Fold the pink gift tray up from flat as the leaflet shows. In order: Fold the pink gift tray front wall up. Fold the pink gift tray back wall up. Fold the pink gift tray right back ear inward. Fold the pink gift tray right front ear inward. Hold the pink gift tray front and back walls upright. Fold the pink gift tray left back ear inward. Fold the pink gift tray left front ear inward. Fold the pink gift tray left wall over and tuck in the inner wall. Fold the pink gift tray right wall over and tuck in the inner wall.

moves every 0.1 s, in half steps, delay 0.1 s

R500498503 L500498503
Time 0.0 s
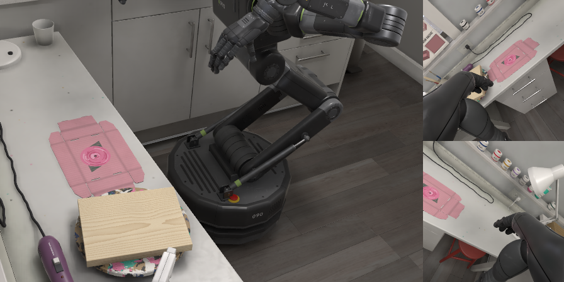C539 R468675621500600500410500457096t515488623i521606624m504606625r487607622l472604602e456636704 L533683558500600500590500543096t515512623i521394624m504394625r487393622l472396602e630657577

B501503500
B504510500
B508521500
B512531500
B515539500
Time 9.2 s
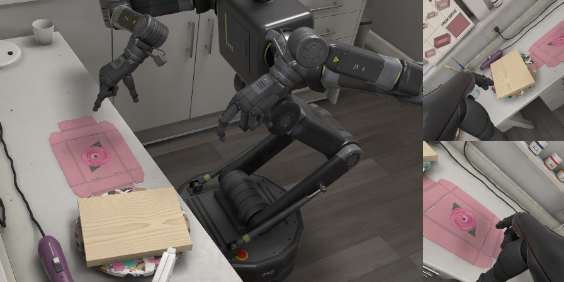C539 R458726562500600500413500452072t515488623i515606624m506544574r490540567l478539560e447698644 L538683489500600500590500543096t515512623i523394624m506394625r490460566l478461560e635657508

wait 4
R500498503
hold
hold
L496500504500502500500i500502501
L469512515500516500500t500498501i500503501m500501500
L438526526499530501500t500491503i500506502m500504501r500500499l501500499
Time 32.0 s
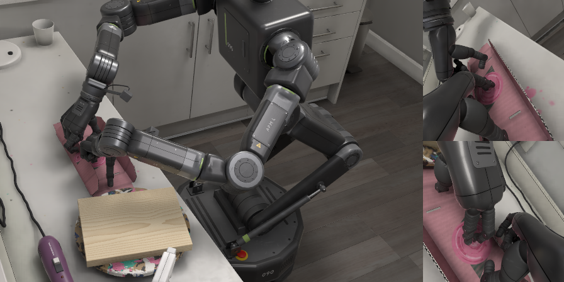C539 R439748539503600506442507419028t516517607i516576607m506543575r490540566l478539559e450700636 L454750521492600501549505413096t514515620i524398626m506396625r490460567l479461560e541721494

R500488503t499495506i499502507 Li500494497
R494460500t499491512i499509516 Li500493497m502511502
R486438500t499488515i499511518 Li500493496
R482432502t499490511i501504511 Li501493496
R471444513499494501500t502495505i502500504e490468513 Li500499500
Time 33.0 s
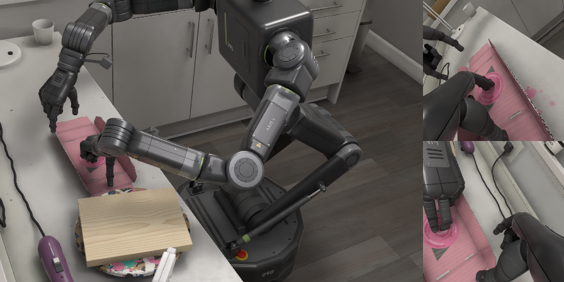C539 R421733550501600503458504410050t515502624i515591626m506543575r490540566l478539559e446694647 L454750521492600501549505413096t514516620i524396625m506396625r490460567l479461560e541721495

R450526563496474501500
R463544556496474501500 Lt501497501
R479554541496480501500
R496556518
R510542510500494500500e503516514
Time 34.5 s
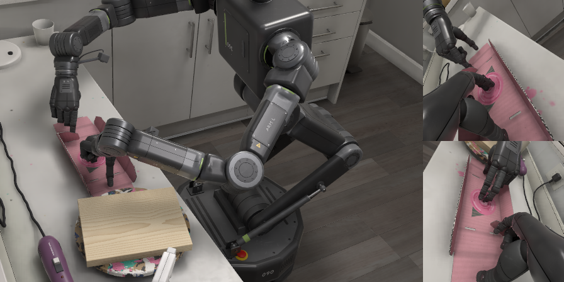C539 R428747558500600500516500401051t515502624i515592625m506543575r490540566l478539559e447703653 L454750521492600501549505413096t514515620i524397625m506396625r490460567l479461560e541721494

R498500453
R495500462i500501500
R494500475
R494500489
R499498496
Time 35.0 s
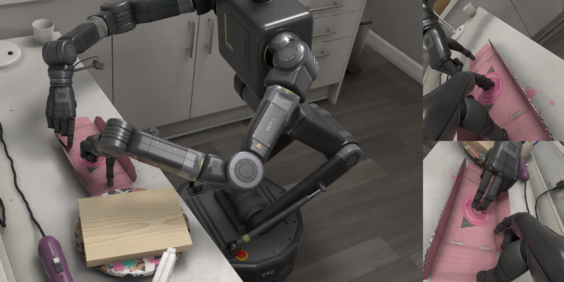C539 R427747549500600500519500402051t515502624i515592625m506543575r490540566l478539559e448703644 L454750521492600501549505413096t514515620i524397625m506396626r490460567l479461560e541721494

R503486500
R507464504e494478509 Lm502513502
R511446508
R516440510
R523452522500508500500 Lm501513502
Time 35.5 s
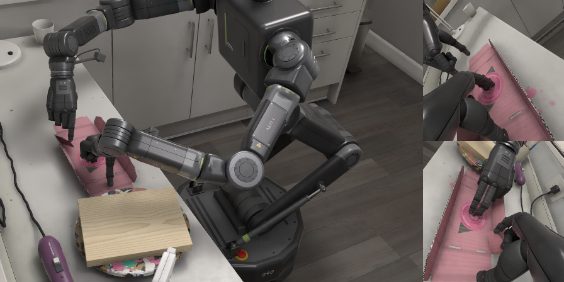C539 R429738550500600500519500402051t515502624i515592625m506543575r490540566l478539559e447698646 L454750521492600501549505413096t515515620i524397625m507396625r490460567l479461560e541721495

R533468543500524500500
R545482563500534500500
R548490569500538500500
R549498567501538499500
R551502566500540497500e505494575
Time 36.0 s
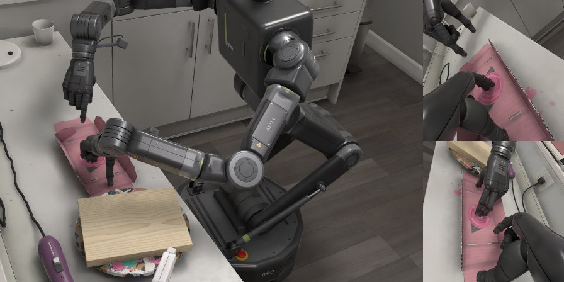C539 R439733565499600500491500400051t515502624i515592625m506543575r490540566l478539559e446697666 L454750521492600501549505413096t515515620i524397625m506397625r490460567l479461560e541721495

R549506564500538497500
R549512564501538499500 Lm501513501
R543526559501538499500
R536544549500540500500
R525552532500532500500 Lt500497501
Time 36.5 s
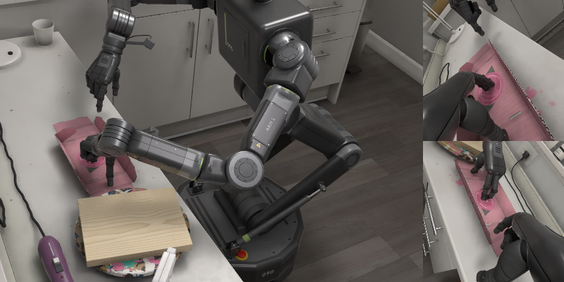C539 R450739581499600500457499410051t515502624i515592625m506543575r490540566l478539559e449699681 L454750521492600501549505413096t515516620i524397625m506397625r490460567l479461560e541721494

R510554510 Lm501512502
R489542495501500499500 Li500499500
R470522488501488499500
R457506481500478500500 Lm502512503
R454500472500472500500
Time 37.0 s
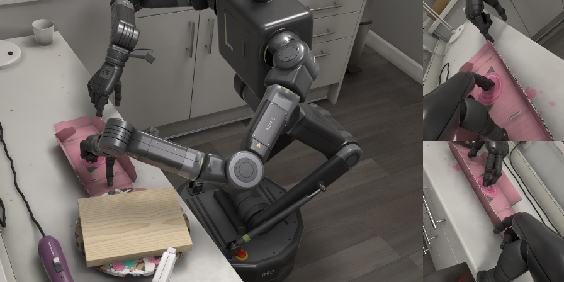C539 R447747580500600500458500409051t515502624i515592625m506543575r490540566l478539559e450703681 L454750521492600501549505413096t514515620i524396625m506397625r490460567l479461560e541721494

R458498465500466500500
R465496455500464500500e487484459
R478494451500462500500 Li500501500
R492492448499462501500
R509496453499462501500
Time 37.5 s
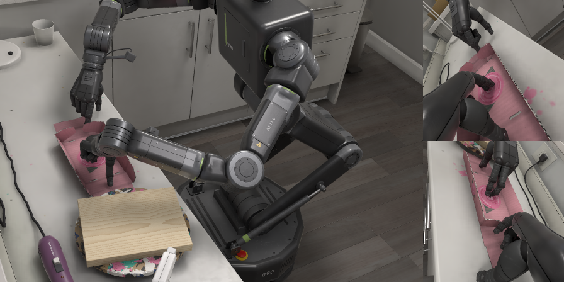C539 R439747569500600500489500401051t515502624i515592625m506543575r490540566l478539559e447700670 L454750521492600501549505413096t514515620i524397625m507397625r490460567l479461560e541721495

R521496459499464501500
R529498467500472500500
R535500478500484500500
R532500487
R524500495500498500500 Lm501513502
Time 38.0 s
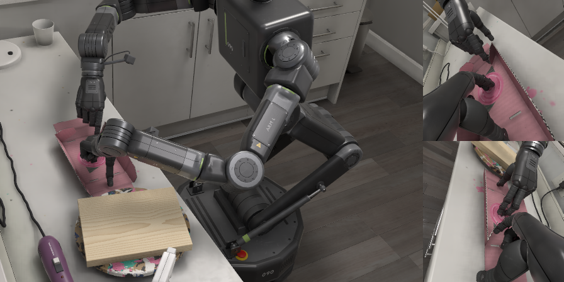C539 R446747562500600500509500400051t515502624i515592625m506543575r490540566l478539559e447701663 L454750521492600501549505413096t514515620i524397625m507397625r490460567l479461560e541721495

R514500497
R506500500
hold
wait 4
R503500500
hold
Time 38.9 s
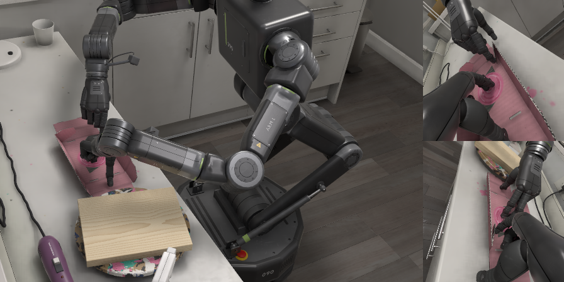C539 R448747561500600500510500400051t515502624i515592625m506543575r490540566l478539559e447701662 L454750521492600501549505413096t514515620i524397625m506397625r490460567l479461560e541721495

hold
hold
R497476497
R491452494
R487438490e491464489 Lm501512502
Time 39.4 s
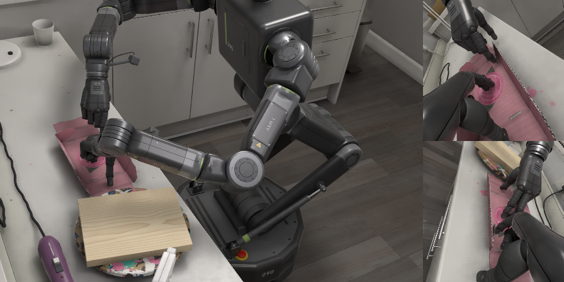C539 R447744561500600500510500400051t515502624i515592625m506543575r490540566l478539559e446699662 L454750521492600501549505413096t514515620i524397625m506397625r490460567l479461560e541721495

R486444489500502500500
R487458485503516500500 Lt501498501
R493474482504530499500
R493486479504538499500
R493492476504540499500
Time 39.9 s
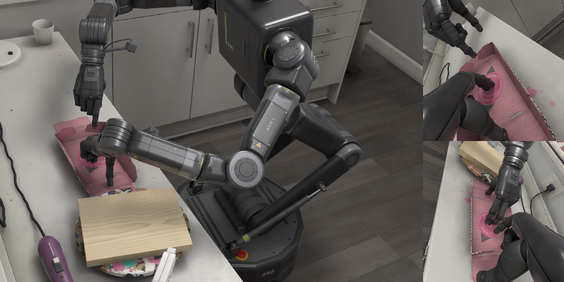C539 R444733557501600502496502400051t515502624i515592625m506543575r490540566l478539559e445693657 L454750521492600501549505413096t514515620i524397625m506397625r490460567l479461560e541721495

R492496473504540499500
R491498472504540499500
R490500473504540499500
R491500475504538499500
R492500473504538499500e504486459
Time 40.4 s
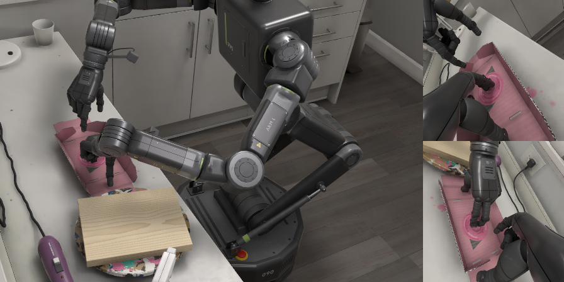C539 R442733551504600505461506408051t515502624i515592625m506543575r490540566l478539559e445691648 L454750521492600501549505413096t515515620i524397625m506397625r490460567l479461560e541721495

R492500473504540499500
R491502475504540499500
R491504475504538499500
R491508478506538500500
R493510479506536500500
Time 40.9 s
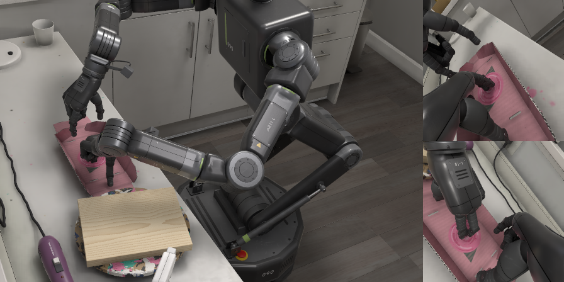C539 R440734544508599507432510427051t515502624i515592625m506543575r490540566l478539559e448689636 L454750521492600501549505413096t515515620i524397625m506397625r490460567l479461560e541721495

R496508487503524500500
hold
hold
R501498501
hold
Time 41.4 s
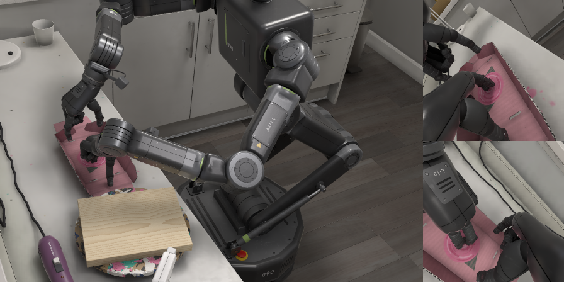C539 R439735542509599508423512438051t515502624i515592625m506543575r490540566l478539559e449689633 L454750521492600501549505413096t515515620i524397625m506397625r490460567l479461560e541721495

Rt500498500i500502500m500501501
Rt500490499i501512497m499505512r500499505l501500501
Rt500477494i503525490m498527534r498509529l501500515
Rt500469486i505527487m498564537r496544547l497521541
Rt498474485i505522487m499577518r496582533l492563538
Rt498486489i503514490m500553499r498572510l489583506
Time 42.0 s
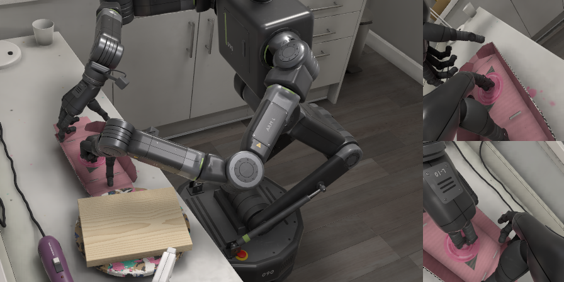C539 R439735542509599508423512438096t515469613i520623612m504604617r485584616l475563603e449689633 L454750521492600501549505413096t515515620i524397625m506397625r490460567l479461560e541721495

Rt500495494m500523494r502545490l493557486
Rm500509496r502517491l500522485
Rt501499498l501508492
R500510500501500499500m500503498l500505494
R496528499503502497500
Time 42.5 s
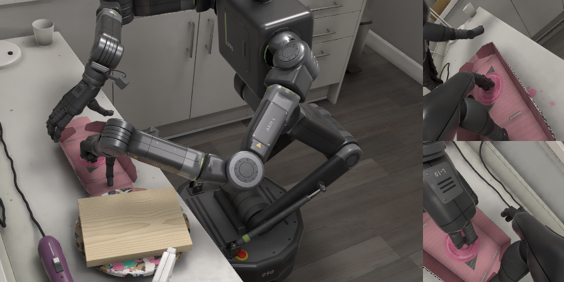C539 R439736542509599508423512438096t515464606i521630607m504630609r488630605l470624585e449689633 L454750521492600501549505413096t515515620i524397625m506397625r490460567l479461560e541721495

R496540499503500497500
R499540499l500501499
R501530501500496500500
R507520504
R513512510496500504500e496504513 Lt500498501
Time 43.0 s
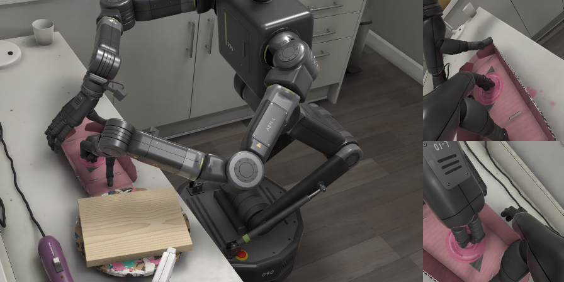C539 R439745542510599510424514437096t515464606i521630607m504630608r488630605l469625583e450694632 L454750521492600501549505413096t515515620i524397625m506397625r490460567l479461560e541721495

R517510511492504509500e493504521
R516508510487504513500
R510510507489504514500
R504508504492504511500i500499501
hold
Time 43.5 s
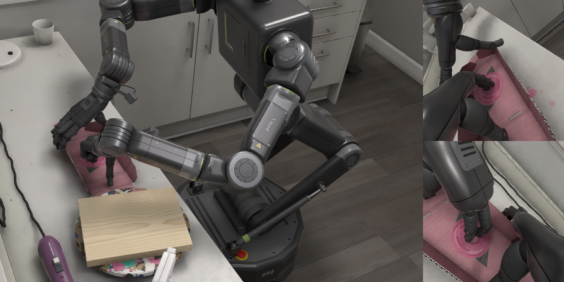C539 R442747543500600501421501439096t515463606i521631606m504630608r488630605l469625583e448696637 L454750521492600501549505413096t514515620i524397625m506397625r490460567l479461560e541721495

R501502501
Ri500499501
Rt501501501
Rt501503504m500497503r500498502l501498503 Lt501500501i500498500m501510503
R497498500500502500500t500509508m500492507r500492507l502493508 L508518497t501501500i500497499m501509503
R494496497499504501500t500512510m500488510r500489510l503490511 L508512497m501508503
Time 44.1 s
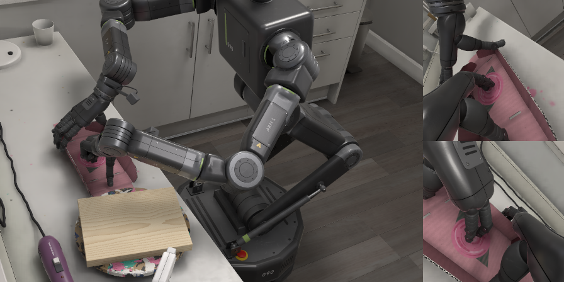C539 R442747543500600500421500439096t515464607i521630607m504628610r488629606l470624585e448696637 L454750521492600501549505413096t514515620i524396625m506396625r490460567l479461560e541721494

R494494497t500504504m500488509r500488509l502490510 L507506498
R494496497t501498497m500487508r500490507l501489509 L507498498t501500501m502508502
R496498499t501504501i500496502m500499499r500499500l500501499 L506484500t500497502m502508501
R500496500t501507503m500504496 L506468497t500497502
Rt501507506i500496503m500503498r500502498l500504497 L507444496t500497502m500498499
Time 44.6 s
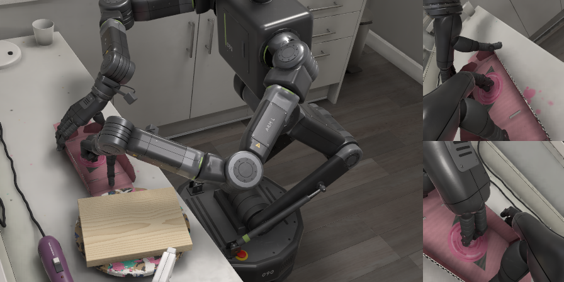C539 R440746542500600500420500440096t515466609i521627609m504616619r488617616l472613596e448695636 L455748521495600500549502413096t515514621i524394624m508402628r490460567l479461560e540719494

Rt500503503m500497501 L510428490m499492498
R500498503500500500500t500502502m500498501 L508426480m499492498e493460485
Rt500504502i500498502m500498501l500498501 L504432476m499495499
Rt500505503i500498502 L497450483500496500500
R501500501t500506503i500496502m500497501l500498501 L489470495501492499500
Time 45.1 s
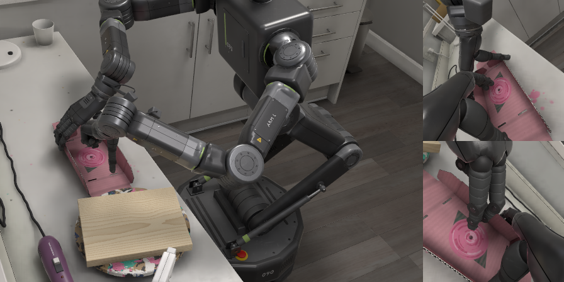C539 R440746542500600500420500440096t516473614i521624612m504617619r488618614l472613595e449695636 L456731516495600499549501413096t515512623i524394624m506394626r490460567l479461560e538711490

R501502501t500506503i500495503m500495502l500498502 L482482499500490497500
Rt500507503i500495503m500494502 L479486499499490499500
R500502503t500507503i500496503m500494503l500498502 L479490499500490500500
Rt500507503i500496502m500494502l500498502 L477492500500490500500
R496500513t500507503i500496502m500494502l500498502 L476496499501488499500
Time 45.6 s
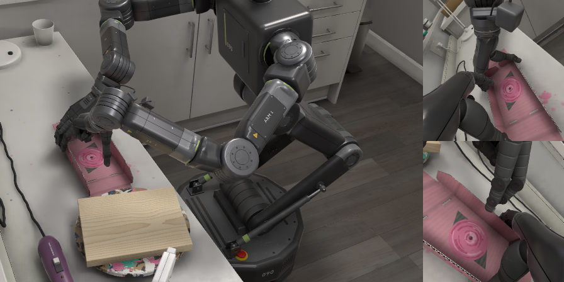C539 R440746542500600500420500440096t515481618i521617616m504612621r488618614l472611598e449695636 L451727515496600499556501417096t515512623i524394624m506394626r490460567l479461560e534708492

R488498524t500507502i500495502m500494502r500499501l500497502 L476496499501490499500
R482498536t500507502i500495502m500494502 L475498500500490500500
R479498539t500507502i500496502m500494502r500499501l500498501 L475500500499490499500
R478500543t500509503i500495503m500492502r500498501l500499501 L479506499499490499500
R477500544t499510503i500494503r500498501l500499501e492494543 L479508499500488500500
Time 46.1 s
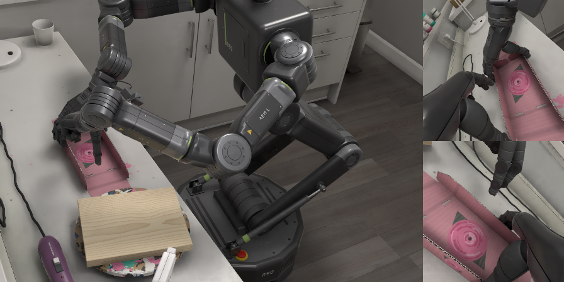C539 R436746549500600500420500440096t516486620i521612618m504609623r488617616l472607600e447696644 L444727514498600499564501423096t515512623i524394624m506394626r490460567l479461560e529707494

R474500547t499512503i500493503m500491502r500498501l500498501 L482512499500488500500
R474500547t499514503i499491503m500490502r500498501l500498502 L484516499501490499500
R477500544t499515503i499490504r500498501 L486520500501490499500
R479500541t499516503i500488504m500488502r500498501l500499501 L487520502500490500500
R481502537t499517503i500487504r500498501 L493522502500490500500
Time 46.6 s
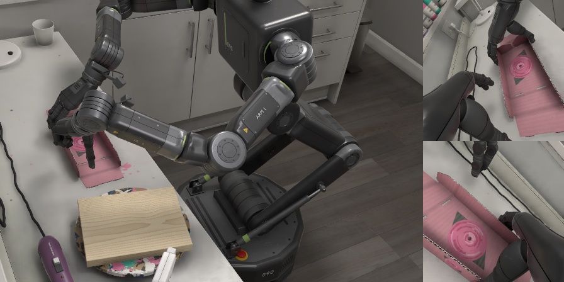C539 R430746560500600500420500440096t515487621i521612620m504609624r488614617l472604602e445695656 L440732513499600500571501430096t515512623i524394624m506394626r490460567l479461560e528708496

R485502530t499519503i500486504m500487502 L496522501500490500500
R492502517 L499524501500490497500
R497504509t499521503i499485505r500498501 L499522499500490497500
Ri499484505m500486502 L500514500500494500500
Rt499522503i499483505r500498501
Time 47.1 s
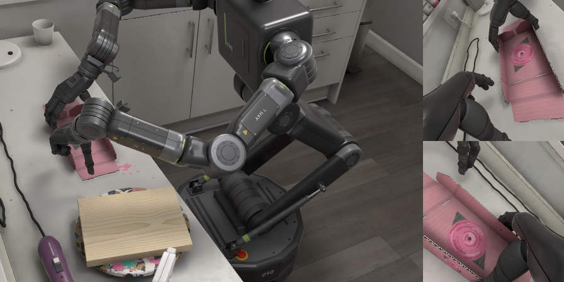C539 R427746565500600500420499440096t516487621i521611620m504609624r488611618l472604602e445695660 L439738513501600500577500436096t515512623i524394624m506394626r490460567l479461560e529711496

Rt499523503i499481505r500498501
Rt499524503
Ri500480505r500498501
Rt498523503
Rt498522503
Rr500499501 Li498500500m499514500
Li495500500m498541489
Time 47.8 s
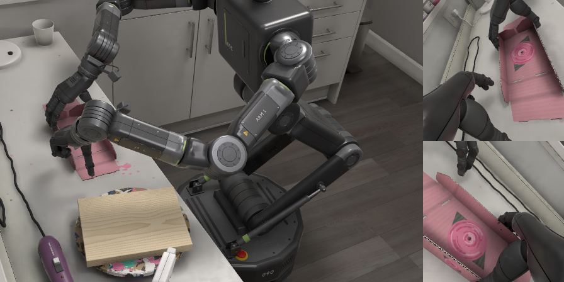C539 R427745565500600500420500440096t516487622i522611620m504608624r488608620l472604602e445695660 L439738513500600500577500436096t515512623i523394624m506398626r490460567l479461560e529711496

Li493500500m499555466
Rt498521502i499479505r500496501 Li494500500m501542453
Lm501519464
hold
Rr500495502 Lm501501495
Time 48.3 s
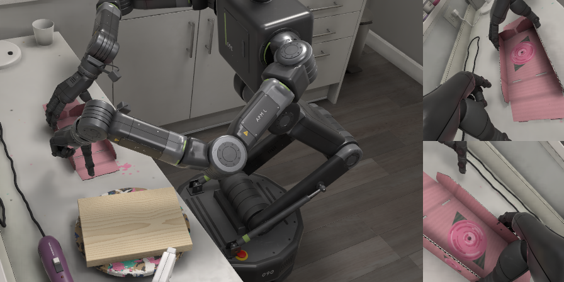C539 R427745565500600500420500440096t516488622i521611620m504609624r488607621l472604602e445695660 L439738513500600500577500436071t515512623i515394624m506457576r490460567l479461560e529711496

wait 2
Rt497517502i499480506m500487502r500494502
Rt497515502i499482505
Rt497514502i499483505m500488502
Rt497512502i500484505m500489502
Rt498511501i500485504
Rt498510501i500486504m500490501r501493502
Rt498509501i499488504
Rt497509501i499487504
Rt497511501i499485504r500493502
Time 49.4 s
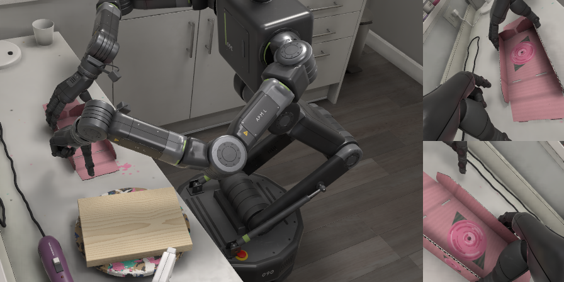C539 R427745565499600500420499440096t516486621i521611620m504608624r488606622l472604602e445695660 L439738513500600500577500436071t515512623i515394624m507457575r490460567l479461560e529711496

Rt497513502i499485505
Rt497514502i499484505m500490501r500492502
Rt496516502i500483505m500489501
hold
Rm500490501
Rr501492502
Rt497518503i499482505
hold
Rt497519503i499482505
hold
hold
hold
hold
hold
hold
hold
hold
hold
hold
hold
hold
hold
hold
Rm499492501
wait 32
L501512501t500494501i500507502
Rt498514503i500487504m500493501r500494502 L501528501500502500500t500491501i500510502
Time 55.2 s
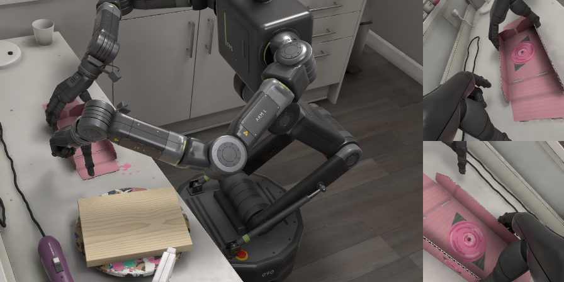C539 R427745565499600499420499440096t515486621i521610621m504608624r488605622l472604602e445695660 L439739513500600500577500436069t515510624i515396624m507457575r490460567l479461560e529712496

Rt498510502i500490503m500494501r500496501 L504536504t500492501i500509501
Rt499508502i500492503m500495501r500497501 L509530508t500494500i500505500
Rt499506501i500494502 L524518515t500499500i499500500
Rt499505501i500494502m500495501r500498501 L539506521t500494501i500505501m500500498r500500498l500500499
Rt499504501i499495502 L539498532t500498500i500503500m500500499r500500499l500499500
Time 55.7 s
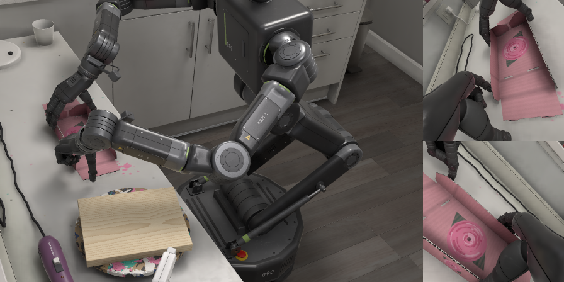C539 R427745565499600499420499440096t516485621i521611620m504608624r488606622l472604602e445695660 L443746516500600500576500435054t515501625i515405626m507457574r490460566l479461560e534716496

Rm500495501 L529498539t500496500
Rt499503500i500495502 L515498542t500493500i501506500m500500498r500499498l500500498
Rr500498500 L503498540t499501500i500499500m500500501r500500501l500501500
Rt499503500i500495502m500496501 L496498533r500500501
Rt500503501 L499494524500498500500i500494499l500500501
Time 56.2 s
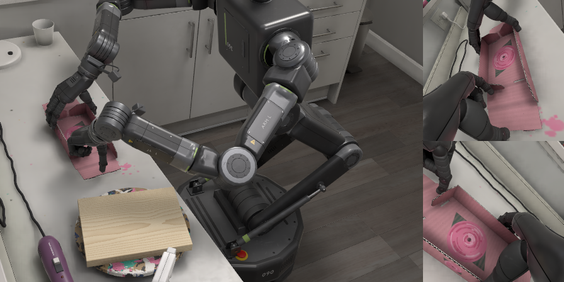C539 R427746565499600500420499440096t514484620i521611620m504608624r488606622l472604602e445695660 L446746524500600500577500436048t515497625i514412626m507457574r490460566l478461559e536719496

Ri500496501 L519468515500492500500t500501500i501493499e510490487
Rt503503501m500496501 L541442509500484500500e528482471
Ri500497501 L565440510500478500500
L581460520500476500500i500501500
L588482533501474499500
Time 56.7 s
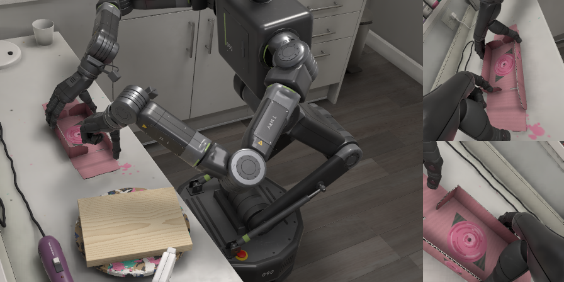C539 R427746565499600500420499440096t515484620i521611620m504608624r487606622l472604602e445695660 L458735528499600500585500448052t515498625i515406625m507457575r490460566l478461560e545717490

L584502537501476499500
L568532533501476499500
L550554526500478500500
L524550515499486499500
L501532504
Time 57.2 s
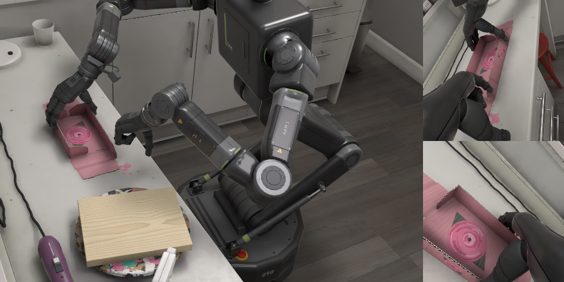C539 R427746565499600500420499440096t515484620i521612620m504608624r487606622l472604602e445695660 L473743535500600500594500465051t515498625i515407625m507457575r490460566l478461560e558722489

L477514486501506499500
L463504475501512499500
L453498477500520500500
Rt498503501 L450498488499526501500
L452498501499528501500
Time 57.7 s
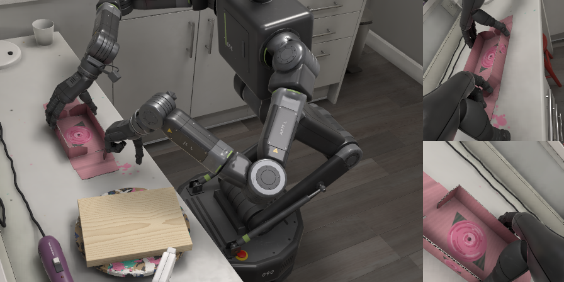C539 R427746565499600500420499441096t516484620i521612620m504608624r487606622l472604602e445695660 L464746531500600500588500453051t515498625i515408625m507457575r490460566l478461560e552721490

L462496511500526500500
L472496517500518500500
L483498517
L493498499i499493500
L500500475501496501500i500490499
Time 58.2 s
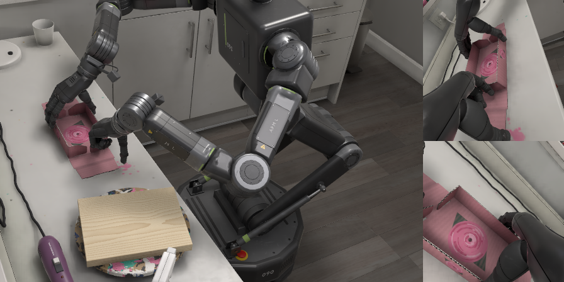C539 R426746566499600500419499441096t513484620i520612620m503608624r487607622l472604602e445695660 L458745533500600500582500442048t515498625i515414626m507457575r490460566l478461560e545721492

L497502460501486501500i500490499
L491502458500476503500i500498499
L482502461501470504500i500502500
L480504461501466504500
L482506461501466504500
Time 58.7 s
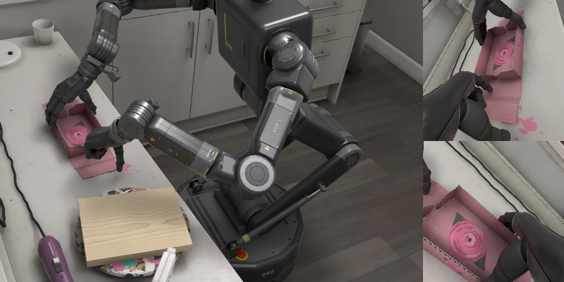C539 R426746565499600500420499441096t514484620i521612620m504608624r487607622l472604602e445695660 L454747522498600501592503460052t515498625i515407625m507457575r490460566l478461560e548721491

L487508465500470503500
L493506479500480503500
Rt501503501
hold
L501496501
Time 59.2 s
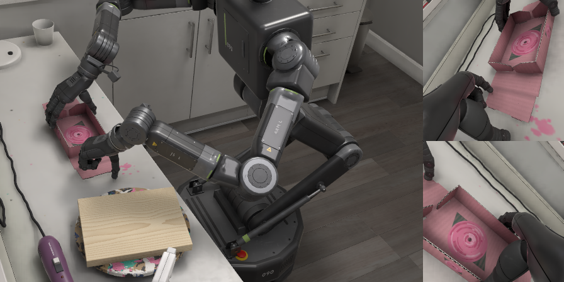C539 R427746565499600500420499441096t515484620i521612620m504608624r487607622l472604602e445695660 L452748517496600501597504474051t515498625i515407625m507457575r490460566l478461560e550722491

hold
Rt501507502i500493503m500494501r500497501 L500500503t500498499i500506495
Rt501513503i500490504m500493501r500496501 L497506506500502500500t500494494i500511487
Ri500489504 L497514509t500490487i501512483
Rt500513503i500487504m500491501l500499501 L499516504t501489484i500503493
Rr501495501 L500518503t501496491i501503495
L501516501t500499497i500500499
